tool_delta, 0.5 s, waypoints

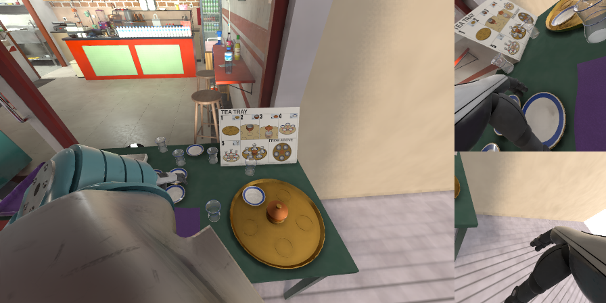R 446 461 -86, 0 100 0, 79 0 62, 96, tips 15 -12 123, 21 106 124, 4 106 125. L -246 640 441, 0 100 0, -70 0 -72, 96, tips 15 20 119, 21 -114 119, 4 -114 121. Base. Head 52 42. Camera 672, 0 67 74, 100 0 0

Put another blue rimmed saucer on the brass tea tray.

L499501518500500500500t500500500i500500500m500500500 B500500500
